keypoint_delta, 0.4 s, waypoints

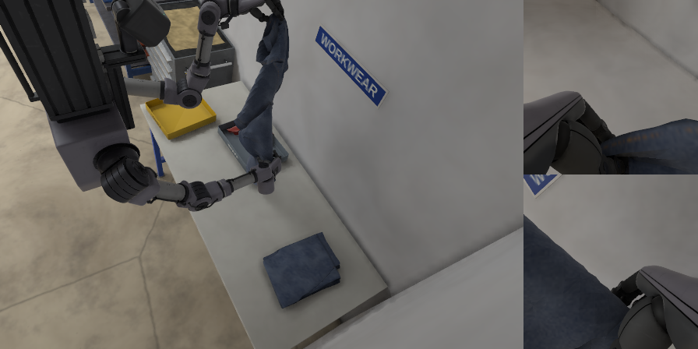R 214 1230 969, -39 45 80, 89 -2 45, 68, tips 15 10 124, 25 99 126, 5 86 125, -14 88 121, -36 84 109. L 150 573 1039, 90 42 -5, -42 91 2, 3, tips 14 -32 124, 21 -50 126, 5 -50 127, -11 -46 121, -28 -48 109. Base. Camera 2415, 13 81 57, 99 -16 0

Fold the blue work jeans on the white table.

R500500500509499505492499496t500506500i501504498m500492500r500492500l502492500 L500499500502495500498503500t505461481i498522489m500514492r500504498l500499500
